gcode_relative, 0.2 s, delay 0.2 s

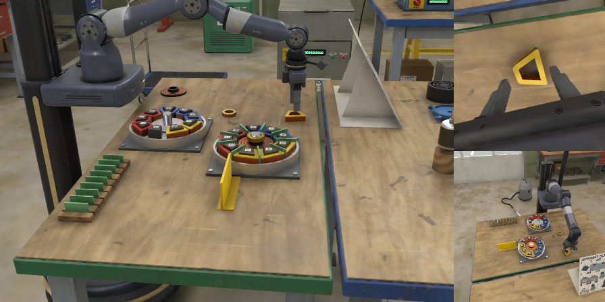R 735 -53 58, 0 -1 -100, 16 -99 1, 66. Base. Camera 743 -1641 641, -14 89 -43, 99 14 -3

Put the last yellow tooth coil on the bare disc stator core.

G91 G1 X0.4 Y0.4 Z-16.2 A0.3 B-0.6 C0.0 S65.6
